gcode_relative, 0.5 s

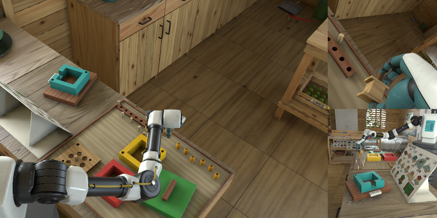R 473 -615 106, 0 0 -100, 93 -36 0, 42, tips 15 13 124, 23 80 125, 6 59 126, -10 43 56, -22 42 51. Base. Camera -503 -365 1288, 68 -14 -72, -11 -99 10

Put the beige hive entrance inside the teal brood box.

G91 G1 X-6.6 Y5.0 Z15.0 A0.1 B-0.1 C19.6 S27.0
